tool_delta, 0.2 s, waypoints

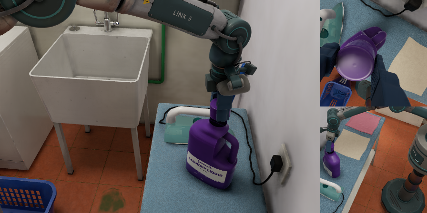R 172 509 561, 10 99 1, 6 0 -100, 58. Camera 808, 0 65 76, 100 0 0

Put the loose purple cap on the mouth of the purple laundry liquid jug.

R501500506500488501491
